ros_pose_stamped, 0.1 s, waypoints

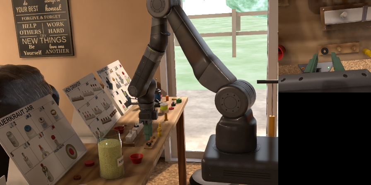R 442 -161 857, 0 0 -100, 5 -100 0, 37. Base. Camera -12 1274 1409, 31 -92 -23, -95 -30 -7
pose: {position: {x: 0.4417, y: -0.1610, z: 0.8567}, orientation: {x: -1.000, y: -0.024, z: 0.001, w: 0.001}}
gripper: {position: 0.0368}
base: {forward: 0.0000, left: 0.0000, turn_left: 0.000}

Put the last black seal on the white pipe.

pose: {position: {x: 0.4421, y: -0.1610, z: 0.8363}, orientation: {x: -1.000, y: -0.017, z: -0.002, w: 0.000}}
base: {forward: 0.0002, left: -0.0003, turn_left: 0.001}
